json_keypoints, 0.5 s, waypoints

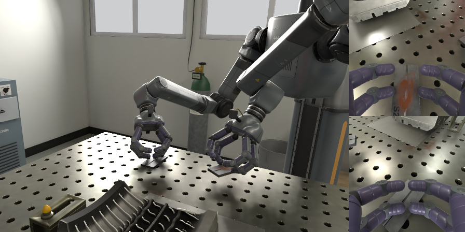R 646 46 26, 7 76 -64, 100 -9 0, 4, tips 22 -12 156, 22 12 156, -22 12 156, -22 -12 156. L 480 218 54, 63 16 -76, 25 -97 0, 40, tips 22 30 156, 22 -29 156, -22 -31 156, -22 30 155. Camera 845 836 402, -31 -91 -27, -95 31 4
{"right": {"points": [637.2, -45.3, 103.4, 633.7, 47.5, 26.4, 658.1, 45.3, 26.5], "thumb": [22.1, -12.0, 155.8], "index": [22.1, 11.6, 155.9], "middle": [-22.1, 12.3, 156.0], "ring": [-22.1, -12.4, 156.0]}, "left": {"points": [404.6, 198.7, 145.8, 487.1, 189.3, 54.2, 472.2, 247.5, 54.4], "thumb": [22.1, 29.9, 155.9], "index": [22.1, -29.4, 156.1], "middle": [-22.1, -31.2, 155.6], "ring": [-22.1, 30.2, 155.3]}}

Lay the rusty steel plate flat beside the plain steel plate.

{"right": {"points": [637.2, -45.4, 98.1, 633.6, 47.6, 21.4, 658.1, 45.4, 21.4], "thumb": [22.1, -12.1, 156.1], "index": [22.1, 12.5, 156.5], "middle": [-22.1, 13.3, 157.0], "ring": [-22.1, -14.1, 157.9]}, "left": {"points": [429.1, 172.4, 144.7, 501.2, 132.1, 52.6, 509.6, 191.9, 52.8], "thumb": [22.1, 29.8, 155.9], "index": [22.1, -29.9, 156.0], "middle": [-22.1, -12.6, 146.6], "ring": [-22.1, 13.9, 147.2]}}
